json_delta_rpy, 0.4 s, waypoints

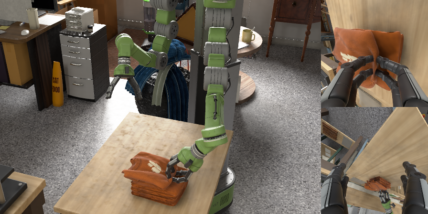R 466 10 160, 32 44 -84, -93 29 -21, 126, tips 18 -74 147, 18 74 147, -18 74 147, -18 -74 147. L 560 509 79, 31 -46 -83, -44 71 -56, 0, tips 18 7 145, 18 -8 145, -18 -9 146, -18 7 145. Base. Camera 1271 1375 1024, -52 -69 -50, -80 59 1

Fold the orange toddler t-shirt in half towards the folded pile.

{"right": {"position": {"x": -0.1, "y": 0.0, "z": -0.2}, "thumb": {"thumb_x": 0.0, "thumb_y": 0.4, "thumb_z": 0.3}, "index": {"index_x": 0.0, "index_y": -0.2, "index_z": 0.2}, "middle": {"middle_x": 0.0, "middle_y": -0.1, "middle_z": 0.1}, "ring": {"ring_x": 0.0, "ring_y": 0.1, "ring_z": 0.1}}, "left": {"position": {"x": -12.5, "y": 19.9, "z": -6.0}, "thumb": {"thumb_x": 0.2, "thumb_y": -22.3, "thumb_z": -13.4}, "index": {"index_x": 0.0, "index_y": 31.5, "index_z": -20.3}, "middle": {"middle_x": 0.0, "middle_y": 35.6, "middle_z": -23.7}, "ring": {"ring_x": 0.0, "ring_y": -33.0, "ring_z": -21.7}}, "base": {"forward": -0.1, "left": 0.0, "turn_left": 0.0}}
